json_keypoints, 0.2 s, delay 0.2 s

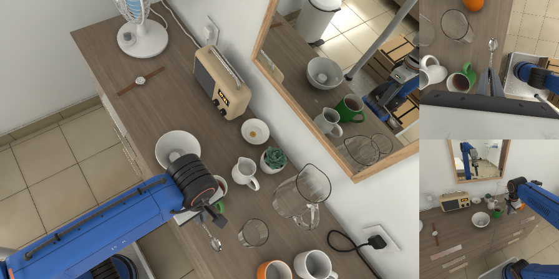R 639 -110 112, 6 -16 -98, -100 -3 -6, 8. Camera 507 -200 952, 31 31 -90, 83 -54 10
{"arm": {"points": [631.0, -90.8, 230.3, 652.6, -110.0, 113.0, 625.0, -110.7, 111.3]}}

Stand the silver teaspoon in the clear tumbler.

{"arm": {"points": [645.6, -129.1, 273.3, 668.9, -124.2, 155.0, 642.8, -121.9, 152.8]}}
